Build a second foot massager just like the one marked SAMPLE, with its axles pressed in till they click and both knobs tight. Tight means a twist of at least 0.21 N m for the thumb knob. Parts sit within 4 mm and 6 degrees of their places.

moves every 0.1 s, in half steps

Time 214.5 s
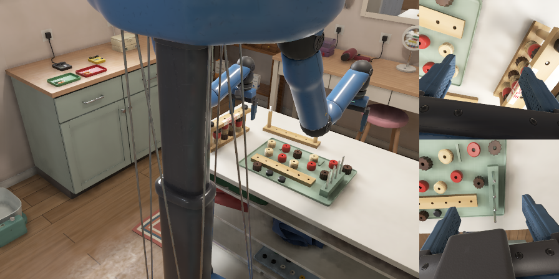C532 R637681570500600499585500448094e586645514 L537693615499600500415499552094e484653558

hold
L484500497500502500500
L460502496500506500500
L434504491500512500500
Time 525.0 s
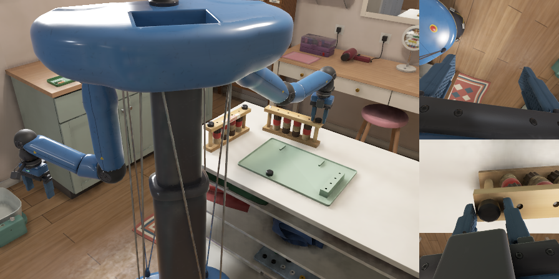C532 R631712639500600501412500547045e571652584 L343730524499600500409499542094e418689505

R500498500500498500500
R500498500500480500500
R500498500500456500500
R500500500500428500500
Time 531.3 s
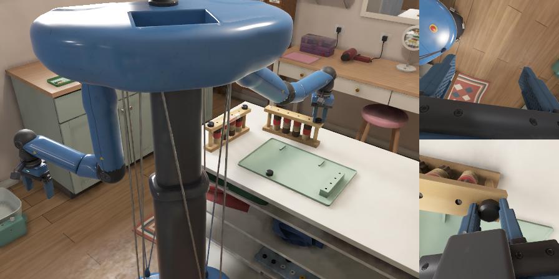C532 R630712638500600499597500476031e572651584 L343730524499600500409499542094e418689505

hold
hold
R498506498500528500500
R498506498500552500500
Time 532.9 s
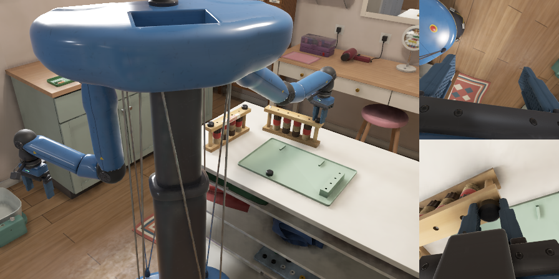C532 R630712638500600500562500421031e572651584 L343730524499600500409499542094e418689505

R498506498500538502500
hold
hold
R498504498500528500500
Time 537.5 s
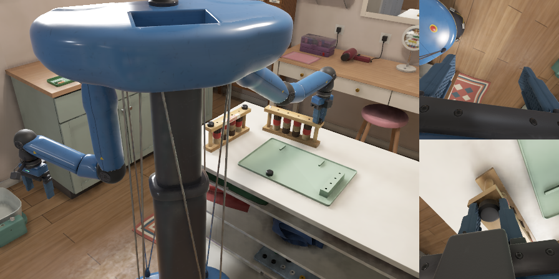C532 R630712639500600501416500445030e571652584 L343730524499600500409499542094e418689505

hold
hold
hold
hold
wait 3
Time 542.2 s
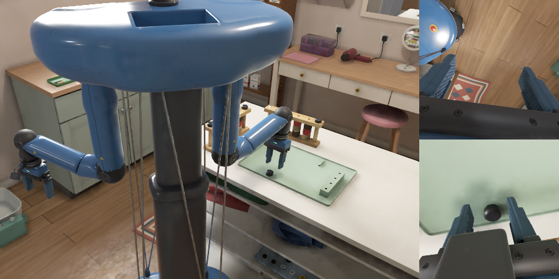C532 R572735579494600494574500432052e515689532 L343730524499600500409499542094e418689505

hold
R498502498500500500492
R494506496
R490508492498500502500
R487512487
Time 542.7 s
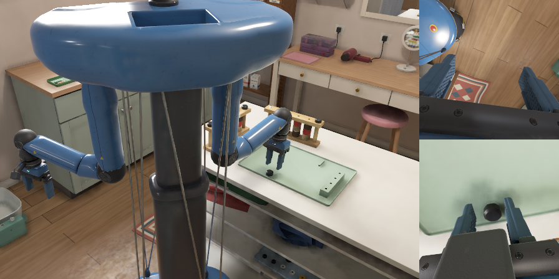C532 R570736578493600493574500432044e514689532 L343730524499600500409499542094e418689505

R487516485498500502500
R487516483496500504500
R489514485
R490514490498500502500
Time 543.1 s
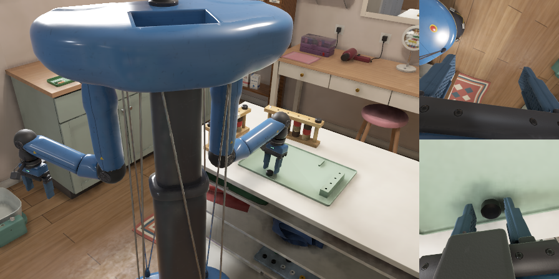C532 R568739575491599491574500432044e512688530 L343730524499600500409499542094e418689505

R492514492
R494512494
R498506496
R500502498
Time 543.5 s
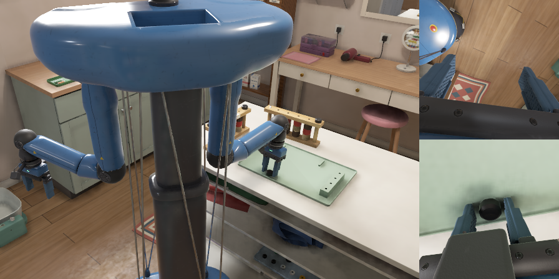C532 R566742574491599490574500432044e511688529 L343730524499600500409499542094e418689505

hold
R500500500498500502500
hold
R500500500500500500500
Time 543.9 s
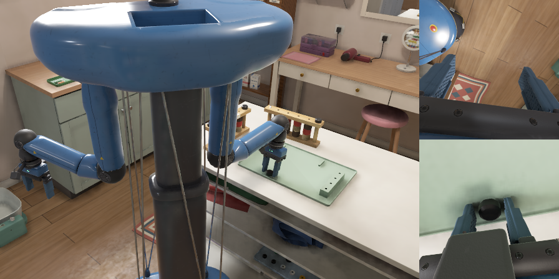C532 R566742574490599490574500432044e511688529 L343730524499600500409499542094e418689505

hold
R500500500500500500460
R500500500500500500460
R500500500500500500460
hold
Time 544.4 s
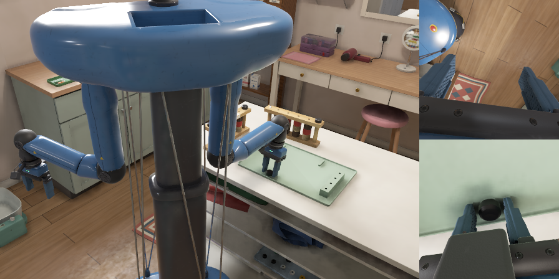C532 R566742574490599490574500432035e511688529 L343730524499600500409499542094e418689505

R500500500500500500464
hold
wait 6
R502494502
R504488504
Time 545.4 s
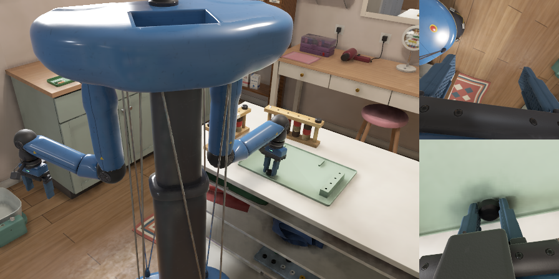C532 R567741574490599490574500432030e511688529 L343730524499600500409499542094e418689505

R506482506500498500500
R506478510500494500500
R507476516502488498500
R509476522502482498500
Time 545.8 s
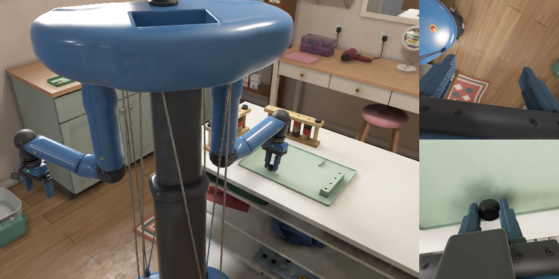C532 R568737577492599490578500438030e513689530 L343730524499600500409499542094e418689505

R509480528502476500500
R508484534504470498500
R508484538506466498500
R508482538506464498500
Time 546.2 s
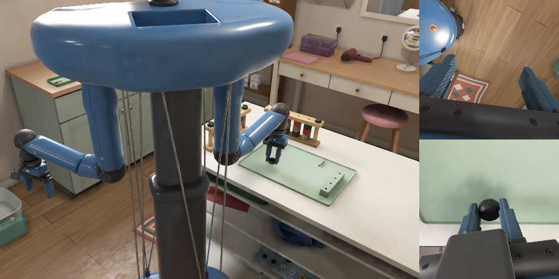C532 R570733585495600491591501458030e517689534 L343730524499600500409499542094e418689505

R510482538504466498500
R510484538504466498500
R508488540504464498500
R504490542502464500500
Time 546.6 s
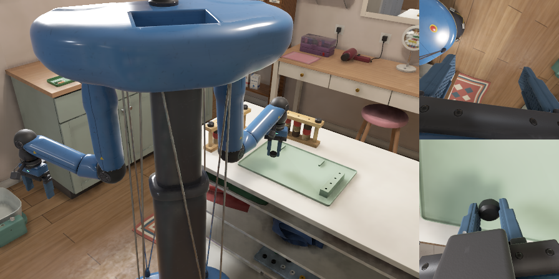C532 R572730593499600493599500484030e521689538 L343730524499600500409499542094e418689505

R502490542502466500500
R502492542502466500500
R502492544502464500500
R502492548502464500500
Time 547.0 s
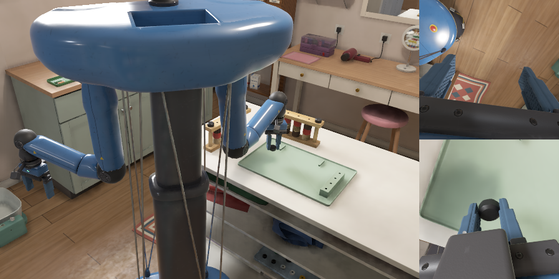C532 R573728603500600494599500511030e525688544 L343730524499600500409499542094e418689505

R502492546502466500500
R504490544502464500500
R506490544502464500500
R504490546502466500500
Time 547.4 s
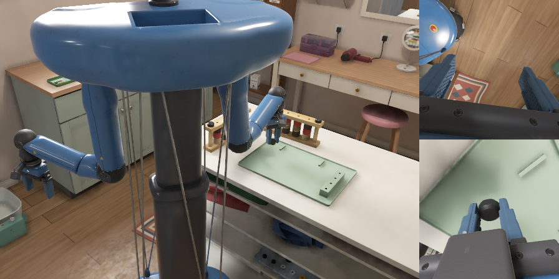C532 R574726613502600495593500538030e529686551 L343730524499600500409499542094e418689505

R502490546502466500500
R500490546502464500500
R500488542500464500500
R500484540500464500500
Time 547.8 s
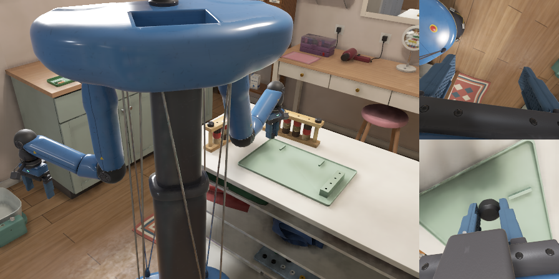C532 R574724623503600496579500562030e532684559 L343730524499600500409499542094e418689505

R502480540502464500500
R502480538502466500500
R500480534500466498500
R500478534500464498500
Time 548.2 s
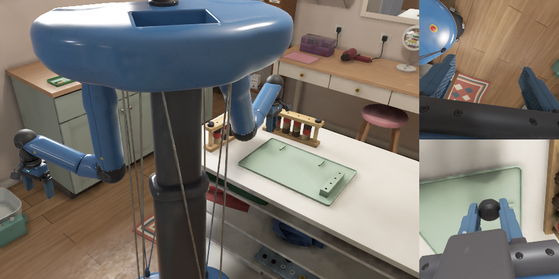C532 R575719632504600498559500581030e535682565 L343730524499600500409499542094e418689505

R501478532498464498500
R501476532498466498500
R500474534500466498500
R502476534500464498500
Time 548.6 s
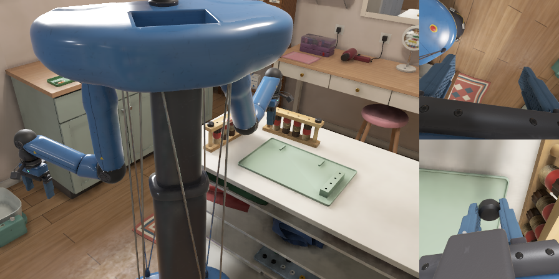C532 R575714640506600498535500594030e537678572 L343730524499600500409499542094e418689505

R501474532500464498500
R501474532500466498500
R500474534500466498500
R498474534500464498500
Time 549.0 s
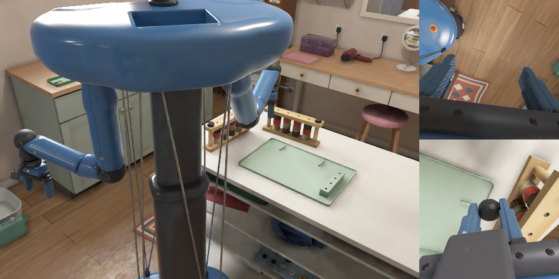C532 R576709647508600500508500600030e538675578 L343730524499600500409499542094e418689505

R498480534500464498500
R498486534500464498500
R498490536500466496500
R498494534500466496500
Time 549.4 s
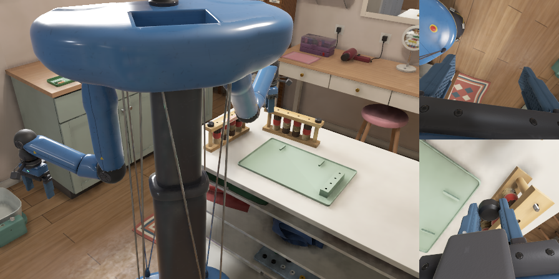C532 R575706655510599502481500598030e539671584 L343730524499600500409499542094e418689505

R498498534502464498500
R500500534502464498500
R502500534502466498500
R503502532502466498500
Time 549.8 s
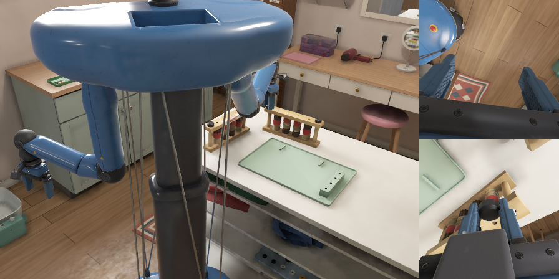C532 R575706663510599505455500589030e540668588 L343730524499600500409499542094e418689505

R503502532502466498500
R501500532502468498500
R501500528502472498500
R501500522502478498500
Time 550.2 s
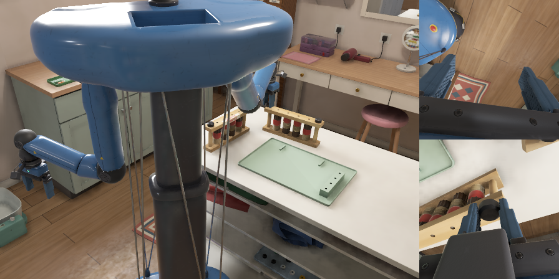C532 R576707670510599509436500576030e540665592 L343730524499600500409499542094e418689505

R501500514502484498500
R500500508500490498500
hold
hold
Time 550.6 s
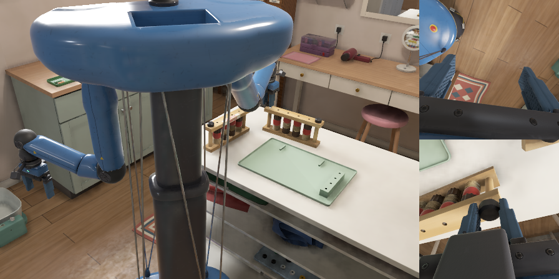C532 R576707671511599510431500572030e540664593 L343730524499600500409499542094e418689505

hold
R502500502
R504498506
R510498508
R514500511
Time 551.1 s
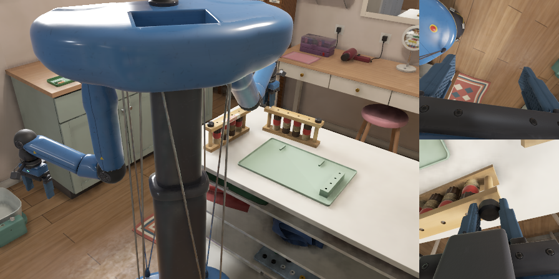C532 R577707673511599510431500572030e541662594 L343730524499600500409499542094e418689505

R513500513
R512502511
R508502508
R504500504
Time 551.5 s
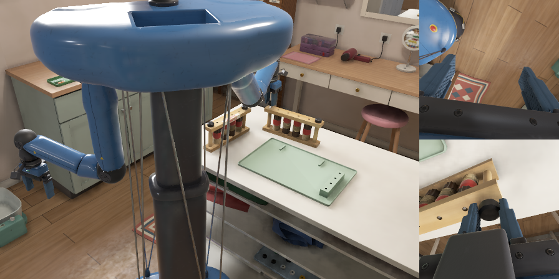C532 R579707675511599510431500572030e543660596 L343730524499600500409499542094e418689505

R502502500
hold
hold
hold
R502502498
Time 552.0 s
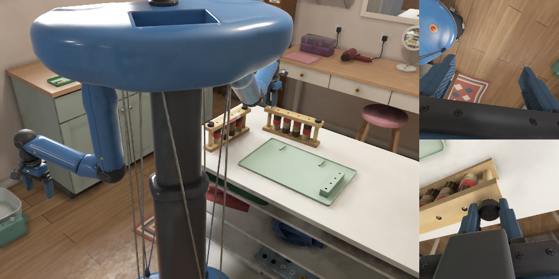C532 R579707675511599510431500572030e543660596 L343730524499600500409499542094e418689505

R502504498
R500504500
R500504500
R498506500
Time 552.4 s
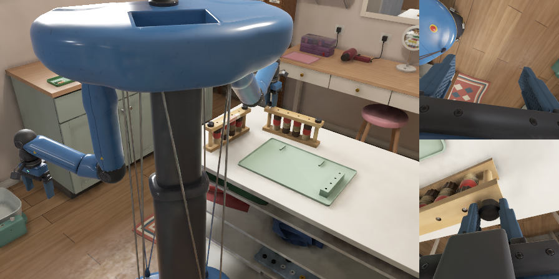C532 R580708675511599510431500572030e543660596 L343730524499600500409499542094e418689505

R498508498
R498506500
R500506500
R500504500
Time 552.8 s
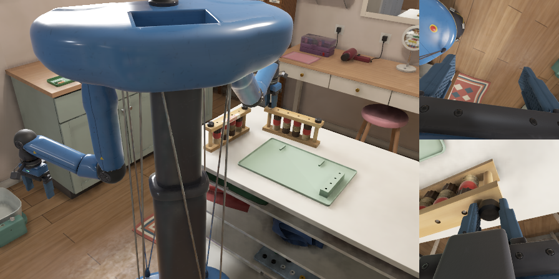C532 R579710675511599510431501572030e543660596 L343730524499600500409499542094e418689505

R500504500
R500502500
hold
hold
R500502500500500502515
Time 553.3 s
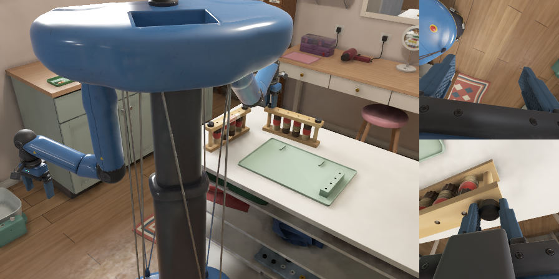C532 R579710675511599510431500572030e543660596 L343730524499600500409499542094e418689505

R500502500500500502513
R500502500500500500500
hold
hold
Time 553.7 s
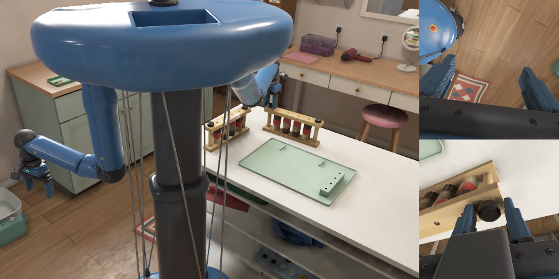C532 R579711675510599510431500572043e543660596 L343730524499600500409499542094e418689505

hold
hold
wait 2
R500500500498498502500
R500500500496494504500
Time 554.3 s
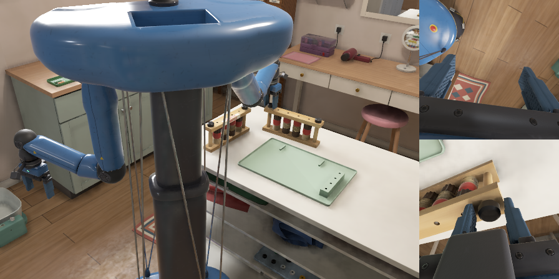C532 R579711675510599509430500572043e543660596 L343730524499600500409499542094e418689505

R500500500492492508500
R500500500490490510500
R500500500492490508500
R500500500494492506500
